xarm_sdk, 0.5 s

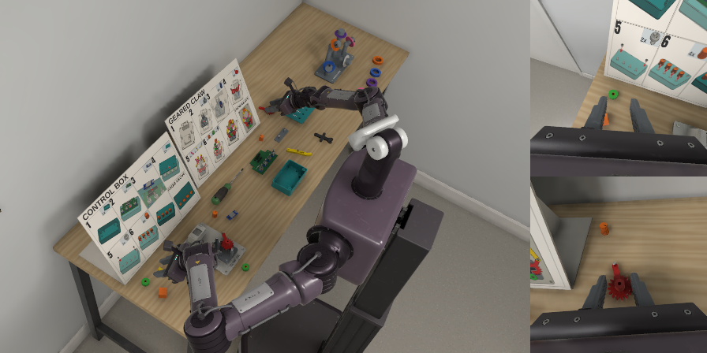R 565 -634 29, 74 2 -67, 2 -100 -1, 38. L 509 254 115, 63 12 -77, 18 -98 -1, 36. Base. Camera 35 915 1674, 18 -58 -79, -88 -45 13
right.set_servo_cartesian([564.9, -633.8, 28.7, -179.3, -47.8, 0.9])
right.set_gripper_position(291)
left.set_servo_cartesian([508.5, 254.1, 115.1, -179.6, -40.0, 10.3])
left.set_gripper_position(279)
base.move(0.0, 0.0, 0.0)

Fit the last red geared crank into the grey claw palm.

right.set_servo_cartesian([565.1, -634.3, 23.1, -179.5, -47.9, 0.9])
right.set_gripper_position(0)
left.set_servo_cartesian([508.2, 253.9, 115.4, -179.7, -40.1, 10.3])
base.move(0.1, 0.0, 0.0)
